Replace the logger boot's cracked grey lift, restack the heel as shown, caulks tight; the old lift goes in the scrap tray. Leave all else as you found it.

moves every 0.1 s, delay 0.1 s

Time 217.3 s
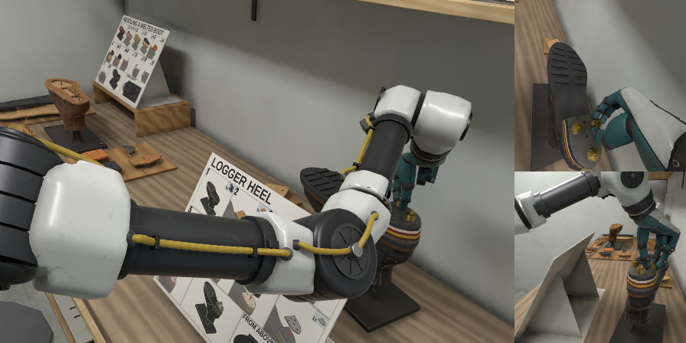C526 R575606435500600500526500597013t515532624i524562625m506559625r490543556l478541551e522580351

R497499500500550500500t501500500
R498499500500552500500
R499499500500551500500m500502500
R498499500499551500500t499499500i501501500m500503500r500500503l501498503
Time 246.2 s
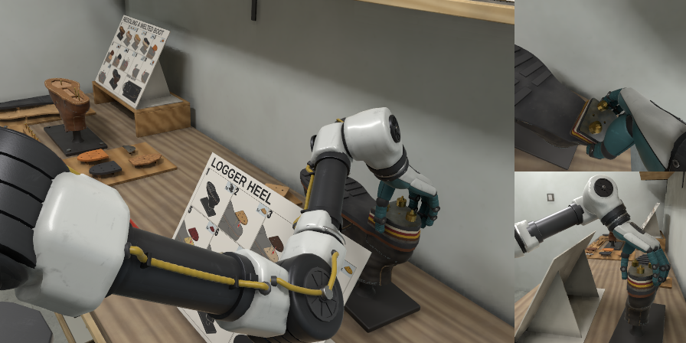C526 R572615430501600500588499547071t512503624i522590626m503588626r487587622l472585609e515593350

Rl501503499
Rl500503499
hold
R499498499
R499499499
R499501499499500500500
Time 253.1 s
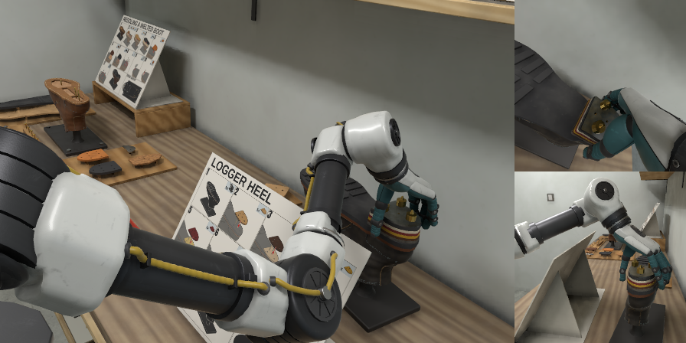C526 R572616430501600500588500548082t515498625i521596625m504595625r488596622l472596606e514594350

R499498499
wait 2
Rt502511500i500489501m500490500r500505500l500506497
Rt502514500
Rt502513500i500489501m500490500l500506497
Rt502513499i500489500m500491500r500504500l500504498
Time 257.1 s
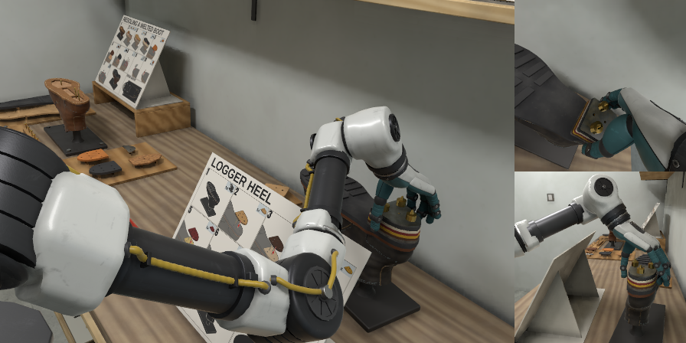C526 R572614430501600500588499548077t518501625i523593627m504593626r487607622l472604602e515593350

R499502499t497499500r500497500l500497501
Rt498499500i499499499r500494500l500496502
R499499499r500491500l500496502
Rr500492500
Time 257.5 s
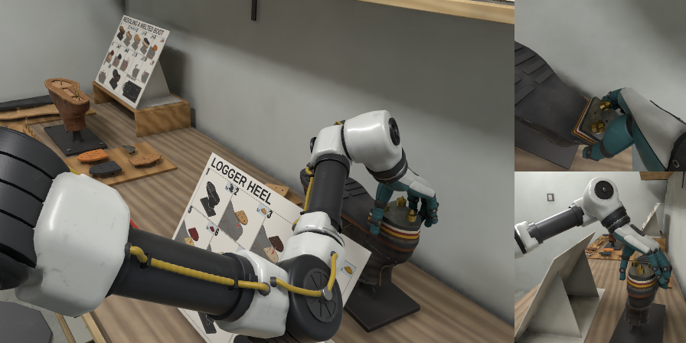C526 R572616430501600500588499548082t515498625i521594626m504596625r488602622l473598606e515594350

Ri500501500
Rr500498500
Rt499511500i500490501m500491500r500505500l500505498
Rt499514500i500490501r500505500
Rt499513500i500490501m500491500r500505500l500505497
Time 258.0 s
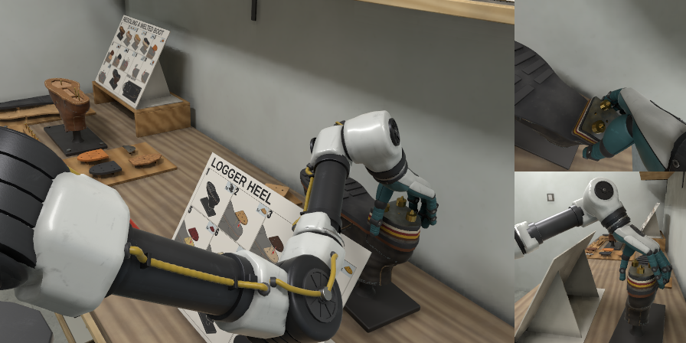C526 R572616430501600500588499548078t515500625i521593626m504594625r488597622l473596606e515594350

Rt500512499i500492500m500493500r500504500l499506497
Rt500515499i500490500m500493500l499504498
Rt499515499m500493500r500504500l500501499
Rt498516500r500504500l500501500
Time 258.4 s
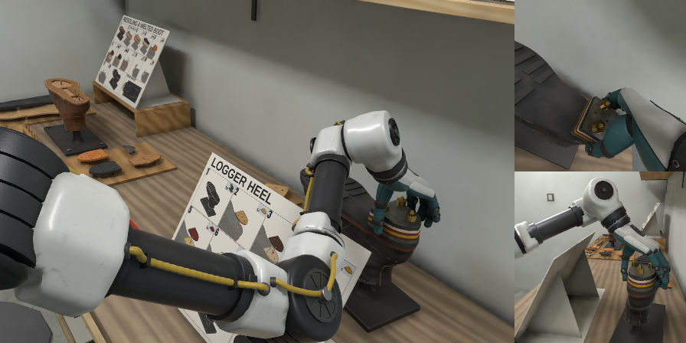C526 R572616430501600500588499548065t514506624i521587627m504587625r487604622l472604602e515594350

hold
Rt498516499l500499501
Rt499512499l500499501
Rt501512499l500501500
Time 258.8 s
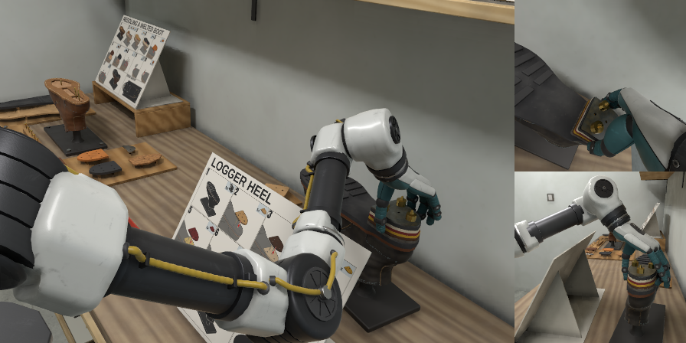C526 R572615430501600500588499548062t512509625i522586627m504586626r487607622l472604603e515593350

Rt503512500
R498501499
Rt504513500
hold
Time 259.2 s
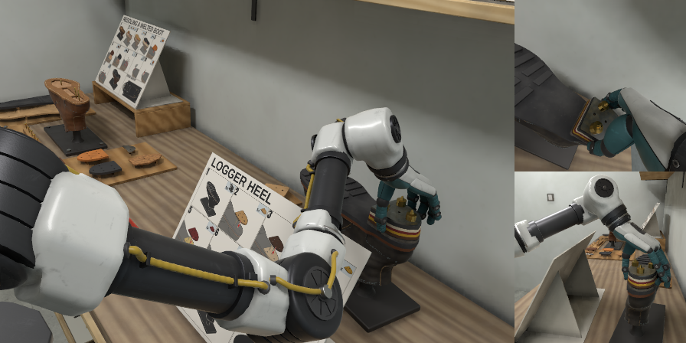C526 R572615430501600500588499548060t513510625i522586627m504585626r487607622l472603603e515593350

hold
R498500500t501512500
R498498500
R498500500
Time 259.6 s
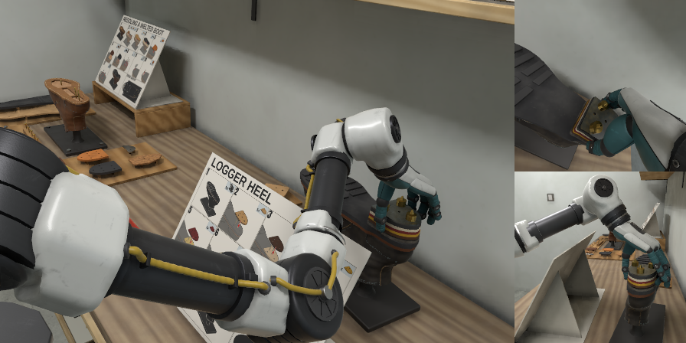C526 R572615430500600500588500548060t514510625i522586627m504585626r487607622l472603603e515593350

R499499501t500512499
R499497501
R499497500
R499495500
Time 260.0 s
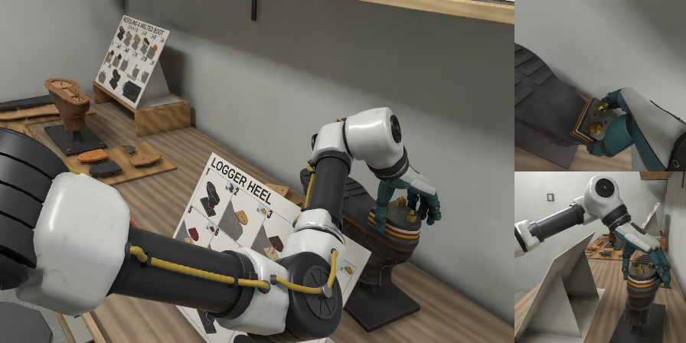C526 R572615430500600500588500548061t512509625i522586627m504585626r487607622l472604603e515593350

R499495500t502512500
hold
Rt503511500
hold
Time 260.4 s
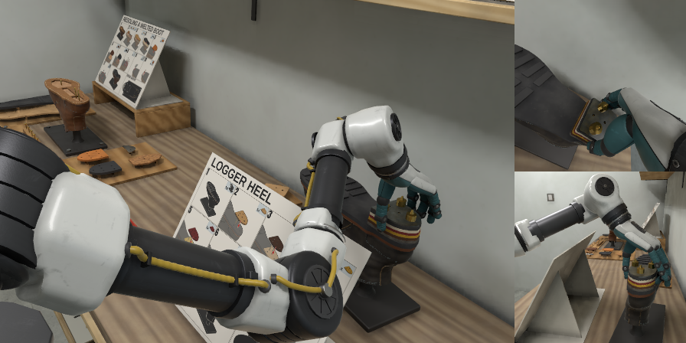C526 R572614430500600500588500548060t513509625i522584627m504584626r487607622l472604603e515593350

hold
R498494499t503513500
R498491499
R498491499
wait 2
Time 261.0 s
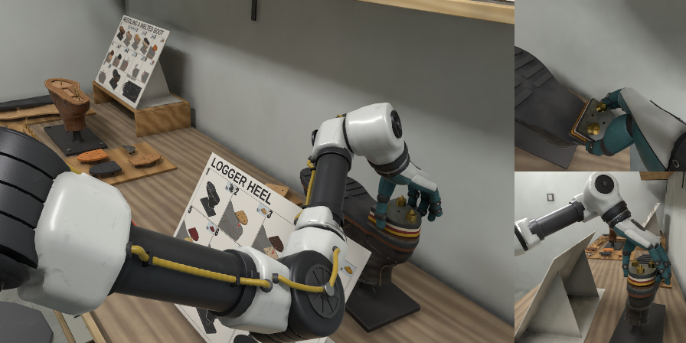C526 R572612430501600500588499548059t514510625i522584627m504584626r487607622l472604603e515592350

hold
hold
hold
hold
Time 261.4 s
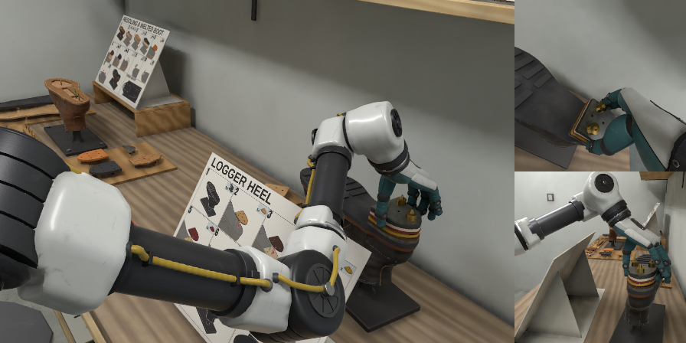C526 R572612430501600500588499548060t514510625i522585627m504585626r487607622l472604603e515592350

hold
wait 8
R499499500
R499501500
hold
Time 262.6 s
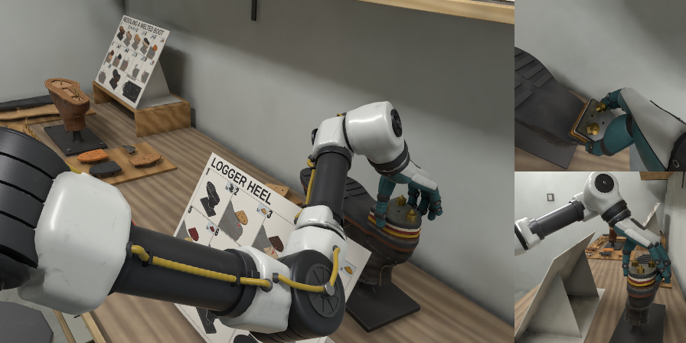C526 R572612430501600500588499548063t514508625i522586627m504586626r487607622l472604603e515592350

R499501499
hold
hold
Rt501513500
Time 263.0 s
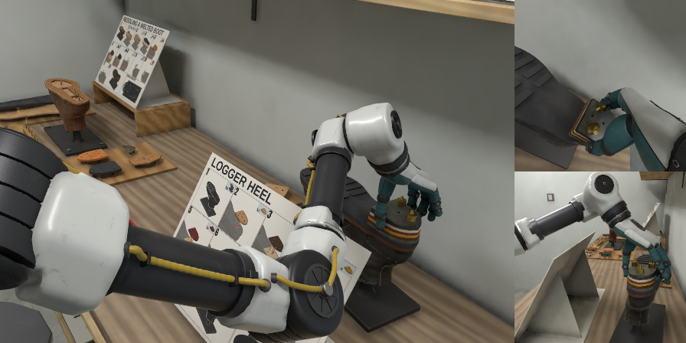C526 R572613430500600500588499548061t514509625i522585627m504584626r487607622l472604603e515592350

Rt500512500i500493500
Rt500509500i500496500m500498500l500501500
Rt500501500i500499500m500501500
R498500500t500498500i500502500m500503500
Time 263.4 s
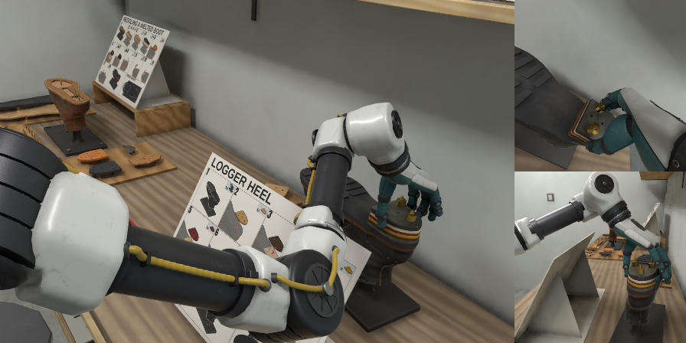C526 R572613430501600500588499548059t514510626i521584627m504585626r487607622l472604603e515592351

Rt500496500i500505500m500505500l500501499
Rt501494500i500506500m500508500
Rt501494500i500506500m500509500
Rt501494499i500505499l500499501
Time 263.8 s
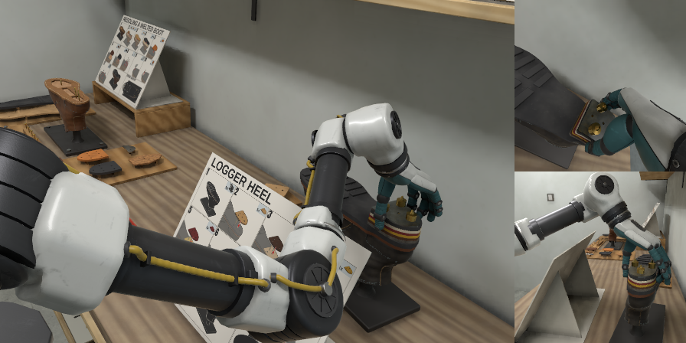C526 R572613430500600500588500548069t514506626i521589627m504590626r487607622l472605602e515593351

Rt500495499i500504499r500498500l500498502
R499496499r500495500l500497502
R499493499r500492500l500493504
R499488499i500501500r500492500
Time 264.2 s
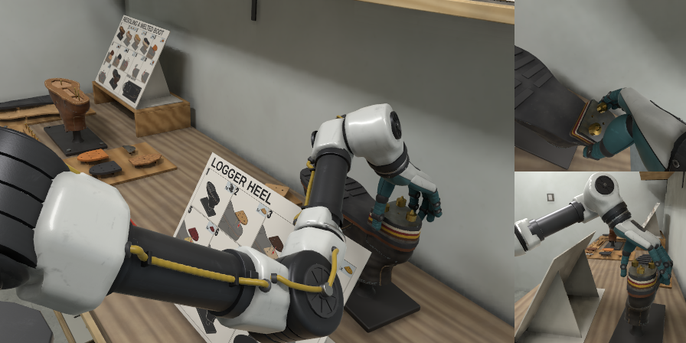C526 R572613430501600500588499548081t515499625i521595626m504596626r488605622l472603603e515593351

R499481499
R499475500500501500500
R497473500500505500500t500499500
R494474500500510500500
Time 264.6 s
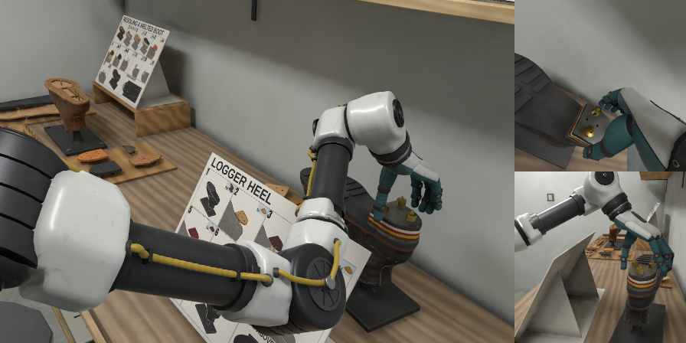C526 R572607430501600500588499548082t515499625i522596626m504596626r488597622l472597606e516590352

R492479501500518500500
R491483501499522500500
R492488500499519500500
R494492499500512500500
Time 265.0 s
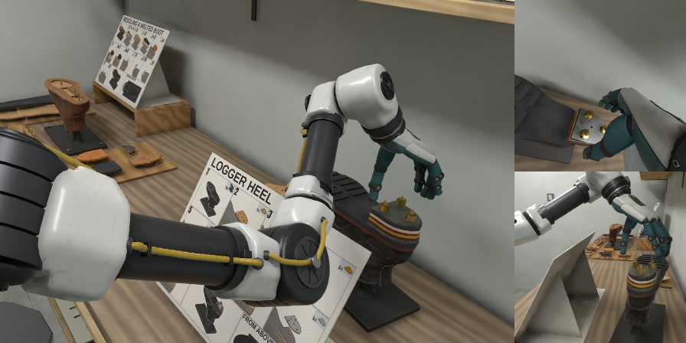C526 R570599431500600500596500527083t515498625i522596626m504596626r488597622l472597606e511588362

R497496498500506500500
hold
hold
hold
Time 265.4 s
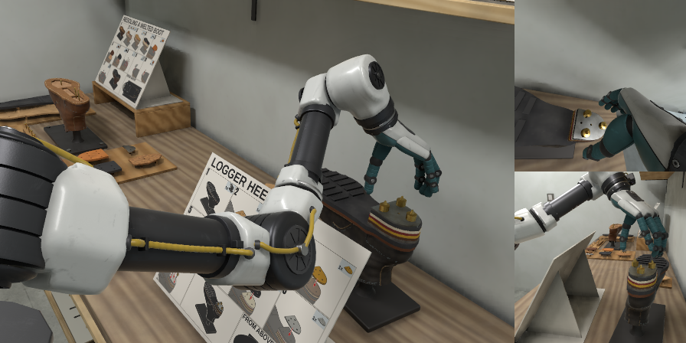C526 R569597431500600500599500516083t515498625i522596626m504596626r488597622l472597606e509587366

hold
Ri500501500
Rt500497500i500504500m501501500r500490499l501497501
Rt500494499i501507499m502505500r500468491l503477504
Rt500492499i502508499m502508500r502446465l506450491
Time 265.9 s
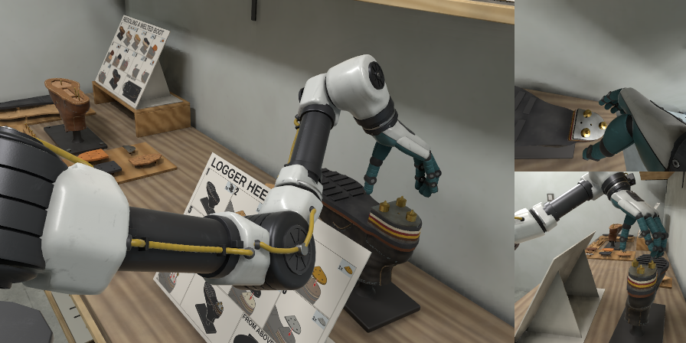C526 R569597431500600500599500516087t515496625i522599626m504597626r488591621l473595607e508588366

Rt500493499i502506499m502508500r503456449l507446464
Rr502478460l504468452
Rl500493466
Rl499503487
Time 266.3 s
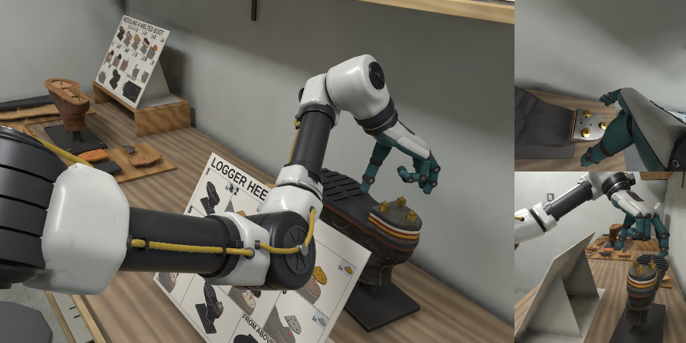C526 R569597431500600500599500516096t515488623i524605624m506606626r490540572l479537568e508588366

Rt500502501i500498501m500500499r500501495l500501495
R499498499500502500500t500516502i500488501m500489500
R498498498500506500500m500489500
R497499498500512500500t500512501i500489500m500488500r500500499
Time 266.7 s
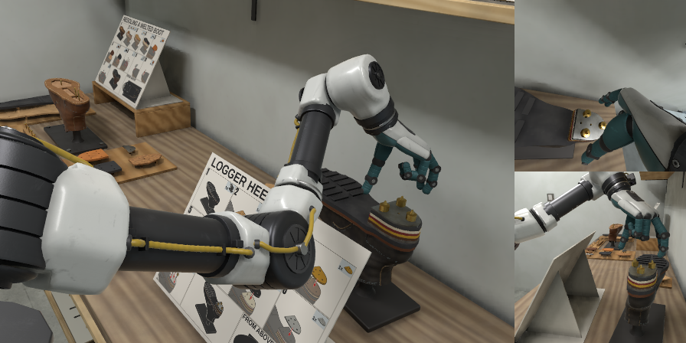C526 R569597431500600500599500515096t515491624i524601626m506603625r490540567l478540560e508587366

R495500498500518500500i500491500m500489500
R495500499500523500500i500490500m500488500
R495500499500526500500t500501498i500490500m500488500
R495500498500527500500t500506499i500490500m500488500
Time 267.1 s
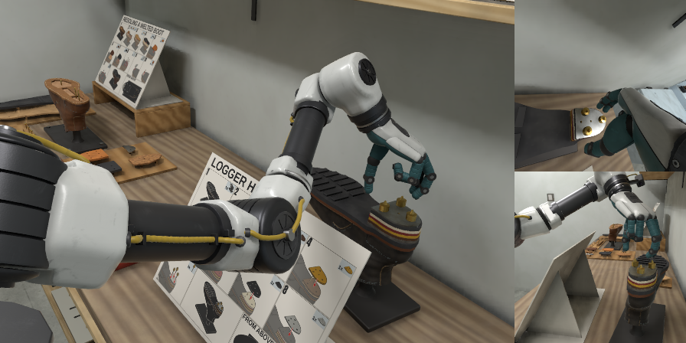C526 R568598430500600500599500487066t515504625i523584626m506585626r490540566l478539560e504586371

R495500497500527500500t500508500i500489500m500488500
R495501497500526500500t500510500i500488500m500488500
R495502498500524500500t500510500i500494500m500494500
R496508499500517499500t500510500i500495500m500496500
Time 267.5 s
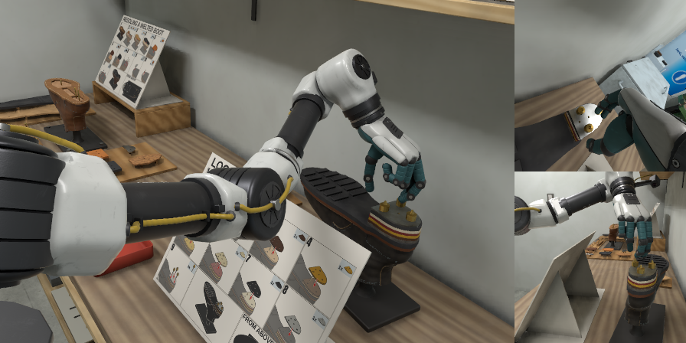C526 R566599430499600500588501452042t515513625i524571626m506570626r490540566l478539560e500579380

R497515499500509499500t500511500
R498517499500503500500t501503499i500496499m500497499r500500499
R499511498t500505500i500500499m500499500r500499500
R499504498t500502500r500499500
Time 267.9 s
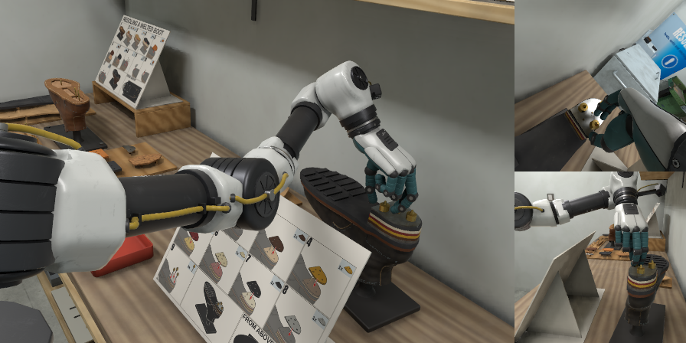C526 R566605430500600500581500441029t515523624i523567625m506567625r490540566l478539560e498576382

Rm500501500r500500501
Rr500501500
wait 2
R498498499t500509499i500494500m500493500
R498499500500498500500t500512499i500490500m500489500
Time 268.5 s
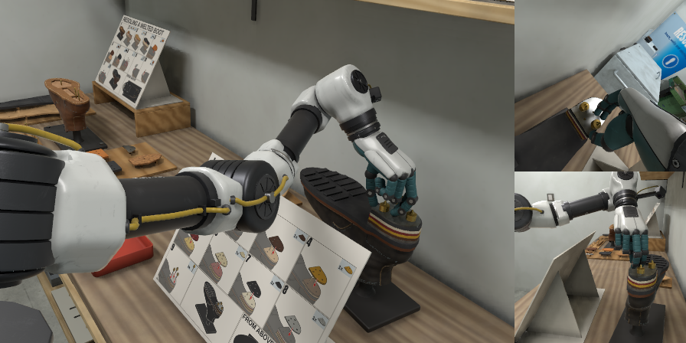C526 R566606430500600500581500441027t515525625i524568625m506568625r490541566l478539560e498577382

Rt500506500i500490500m500493500
R499499499500497500500t500503500i500496500m500495500
R499498498500496500500i500501500m500499500
R499498498500492500500t501507498i499498499m500496498r500500499l501500499
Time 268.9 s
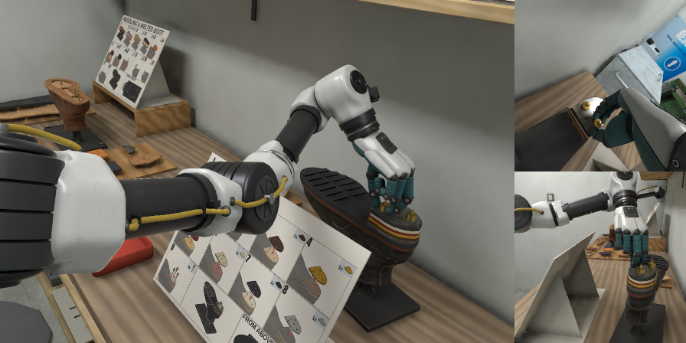C526 R566606431499600500583500444011t515533625i524559625m506559626r490541566l478539560e498578382

R499498499501481499500t501512496i499495498m500494497r500500497l501500497
R499498499501468499500t501509497i499496499m500495498
R499499498500456500500t501508498i500497499r500500497
R500498498500448500500t500508498i500497500m499496499r500500497l501500498
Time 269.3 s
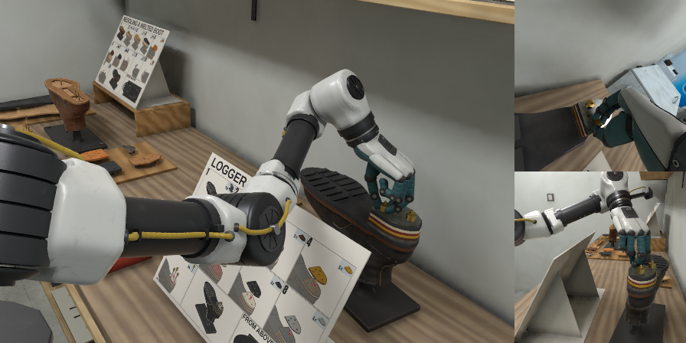C526 R565606431500600500596500473005t516537623i523557624m506556624r490541564l479539557e500586375

R500498498500443500500t500509497i499497499l500500498
R500498499500441500500i499497499r500500497l500500498
R500497499500441500500t500511497i499496499m500496499r500500497l500500498
R500497499501441500500l500501498
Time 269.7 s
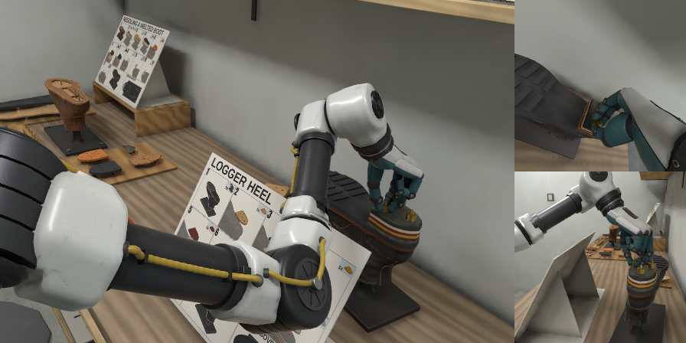C526 R566607430500600499587500550004t516537623i523557624m505555624r490541560l479539555e512593354

R500497499501445501500m500496498r500501497l500501498
R499497500501451501500i499495499l500501498
R499497501501454501500t500507498i499496499m500497499
R500497501501456501500t500505499i499496499m501498499r500501499l500501499
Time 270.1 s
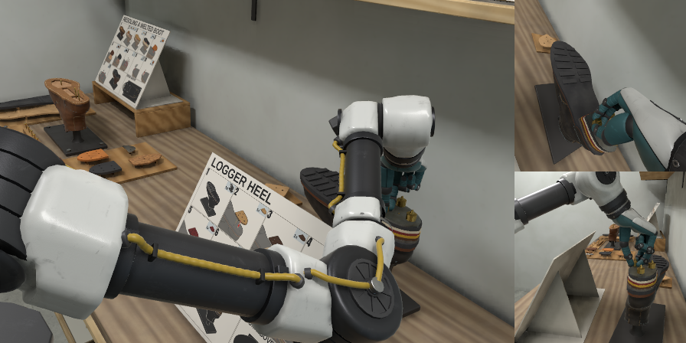C526 R566606430500600499529501596002t516538624i524557625m505554624r490541557l478540552e526583338

R500497500501457501500t499504499i499497499
R499498500501459500500t499503499m500499500r500501501l500500501
R498498500501463500500t499503499m500499500r500500503l500499502
R497497500501470500500t499502499i500497499r500499504l500499503
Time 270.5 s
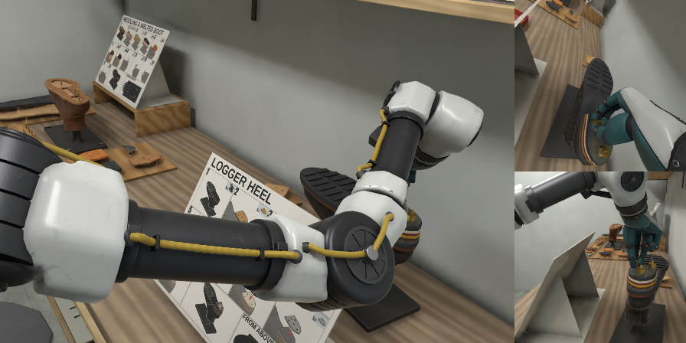C526 R566606430500600500471500596003t516537624i524558626m506554625r490542557l478541552e526577347

R497495499500483500500i500498500r500499504l500499503
R497495498t500502500r500499503l501499503
Rr500499502
Rr500499502l501500502
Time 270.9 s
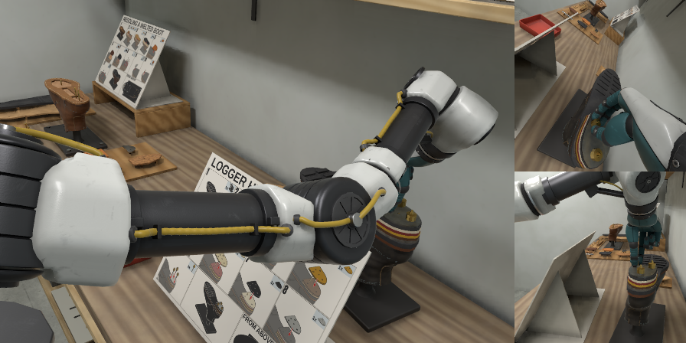C526 R566606431499600500452500588006t515535625i525558626m506554625r490541562l478539556e522571358

Rm500501500
Ri499497499m500498500
Rt500503499i499497499m500501500l500500501
Rr500500501
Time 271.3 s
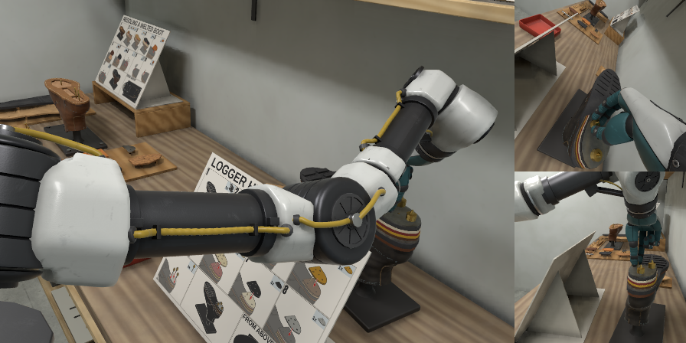C526 R566605431500600500452500588006t515535625i524557626m506556626r491540563l479540557e522571358

R498498498t500504499i500498499m500497499
R498496498t500503499
hold
hold
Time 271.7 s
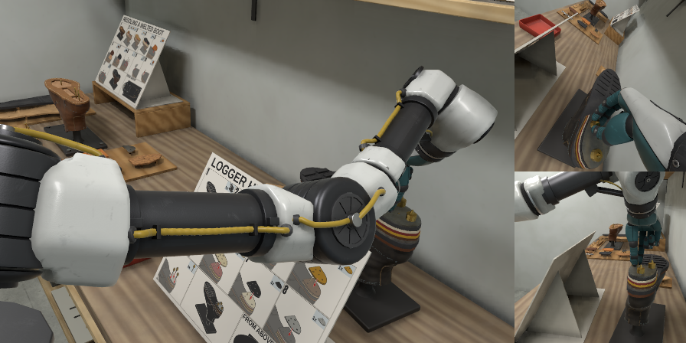C526 R566605431500600500452500588005t515535625i524556625m506556626r491540564l479539558e522571358

Ri499499500
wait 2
Rt500502500m500499499
Rt500501500i500499500m500499500
Rt500499500i500501500m500501500
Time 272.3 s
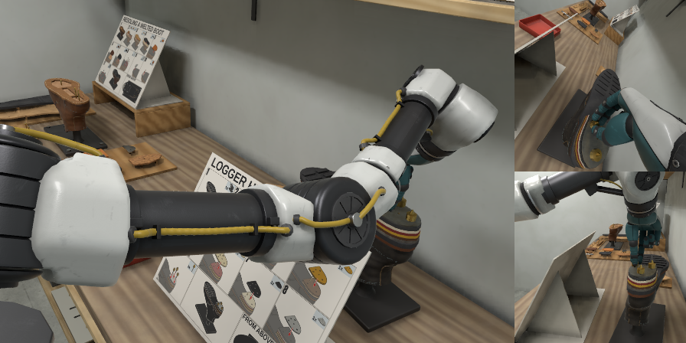C526 R566605431500600500452500588007t514535625i524557626m506556626r491540564l479539558e522571358

Rt500497500i500503500m500503500
Rt500493499i500507499m500510499
Rt501489499i500511499m500514498r500500501l500500501
Rt501491499i499511499
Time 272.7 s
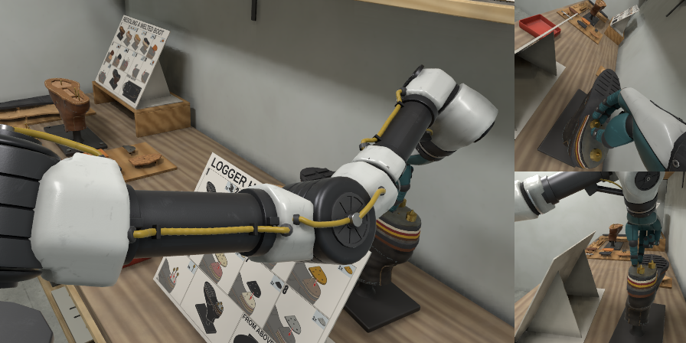C526 R566605430500600500452500588017t514530625i524562625m506563626r491540564l479539558e522571358

Rt500497500i499505500m500504500
Rt500501500i499500500m500499500r500500501
Rm500497500
Rl500500501
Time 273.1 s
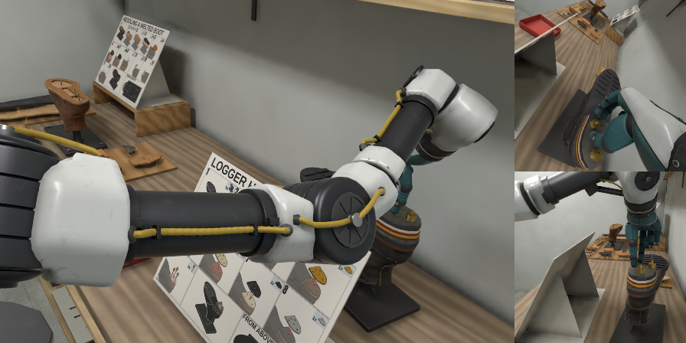C526 R566605431500600500452500588029t515525624i523569625m506569625r491540566l479539559e522571358

hold
R499499498500504500500
R499502498500516500500
R499504498500527499500
R498502497500536499500
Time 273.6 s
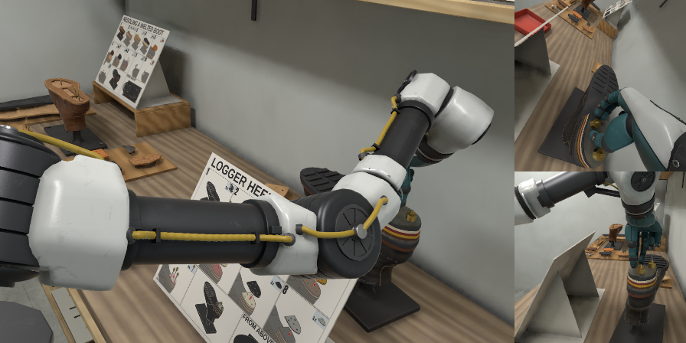C526 R566606431500600499465501594028t515525624i523568625m506568625r491540566l478539560e523574355

R497499498501540500500
R497498499501540500500
R497498500501538500500
R498498501501527500500
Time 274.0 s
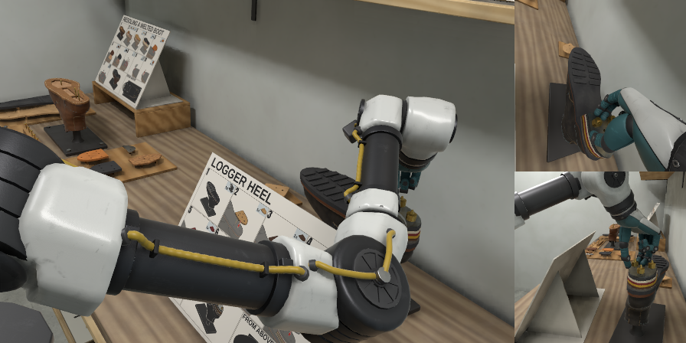C526 R566607430500600499519500598028t515525624i523568625m506568625r491540566l478539560e527580338

R499498501501513501500
hold
R499499499
hold
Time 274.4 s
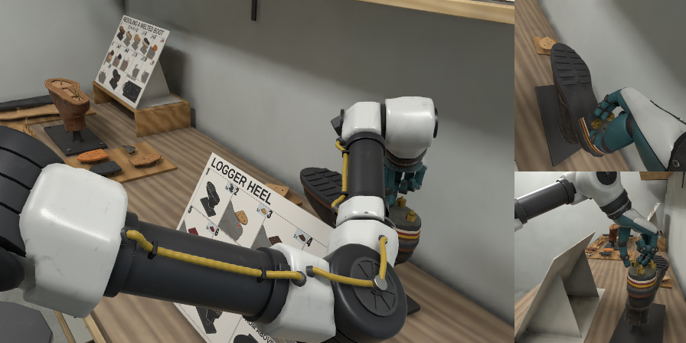C526 R566606430499600500536500593028t515525624i523568625m506568625r491540566l478539560e527582337

Rt500506500i500494500m500494500
R497498499500499499500t500511500i500490500m500489500
R497498500499498499500i500490500
R498499500499498500500t500503499i500499499m500499499l501500499
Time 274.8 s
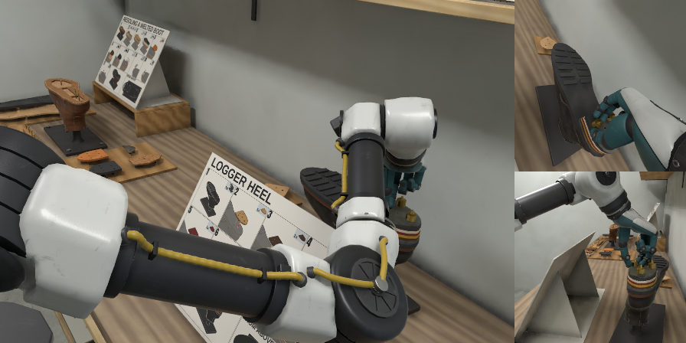C526 R566607430500600500535500594014t515532624i523561625m506560625r491540566l478539560e527582337

R499499500500497500500t501507498i500498499m500498498r500500497l501500497
R499499499500495500500t501509497m500497498
R499498499500491500500
R499498500500483500500t500506498i499497499r499500497l500500498
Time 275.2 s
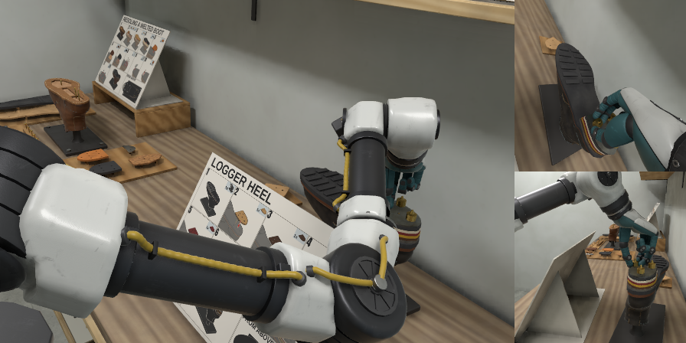C526 R566607430500600500530500595011t515534624i524561625m506560625r491540563l479540557e527582337

R499498500500473500500t500504499m500497499l500500498
R499498499500465500500i499498499r500500497l500500498
R499498499500461500500t500506498i500497499r500501497l500501498
R499498500500462500500t500508498m500497499l500501498
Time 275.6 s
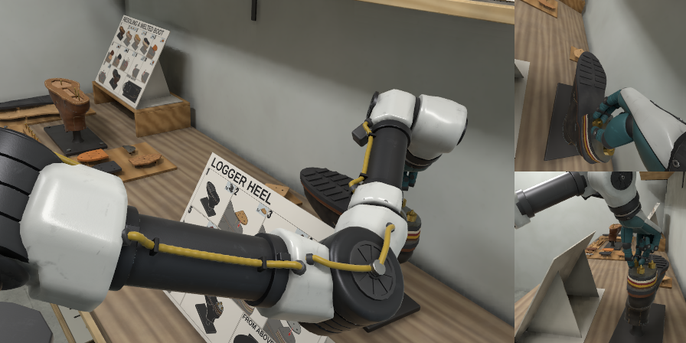C526 R566607430500600499490501600011t515533624i523560625m506560625r490540560l479540555e527579342

R498498500500466500500r500501497l500501498
R497498500500477500500l500501498
Rm500497499r500501498l500501498
R498498499500498499500
